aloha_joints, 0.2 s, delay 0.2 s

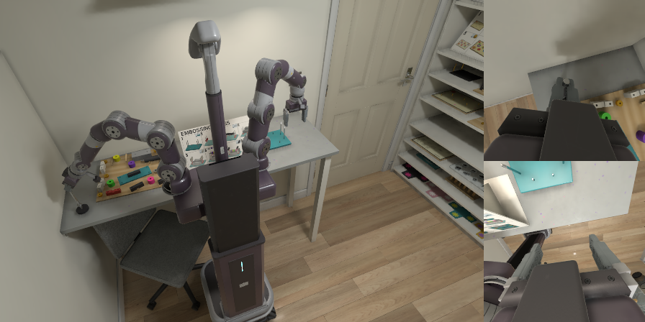R joints 59 14 -6 120 0 53 -59, 230 -470 252, 0 0 -100, 0 -100 0, 94. L joints 67 3 57 76 28 4 -30, 272 663 166, 28 58 -76, 90 -44 0, 9. Torso joints 820. Base. Camera -912 182 1094, 73 -22 -65, -33 -94 -5
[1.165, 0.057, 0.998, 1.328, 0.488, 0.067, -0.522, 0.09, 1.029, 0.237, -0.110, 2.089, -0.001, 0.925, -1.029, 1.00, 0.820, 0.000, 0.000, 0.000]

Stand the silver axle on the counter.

[1.166, 0.048, 1.034, 1.300, 0.500, 0.067, -0.536, 0.00, 1.029, 0.237, -0.109, 2.089, -0.001, 0.925, -1.029, 1.00, 0.820, 0.000, 0.000, 0.000]
